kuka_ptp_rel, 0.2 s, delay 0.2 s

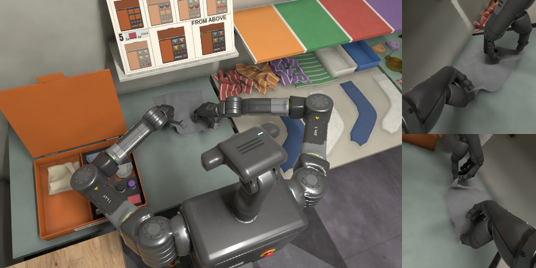R joints 88 44 -101 105 -122 42 -143, 514 -107 826, 2 2 -100, 79 61 3, 44, tips 15 17 124, 21 76 125, 4 76 125, -13 76 122, -28 78 110. L joints 70 31 -72 98 49 -63 34, 546 46 848, 4 -2 -100, -85 53 -4, 1, tips 16 -39 123, 21 -55 125, 4 -56 125, -12 -51 122, -28 -52 109. Torso joints 251. Base. Camera -114 215 1901, 46 -23 -86, -34 -94 7

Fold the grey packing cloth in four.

R: PTP_REL {A1 0.16, A2 0.12, A3 -0.39, A4 -0.42, A5 1.95, A6 -1.14, A7 -3.06}
R: GRIP(44.1)
L: GRIP(0.0)
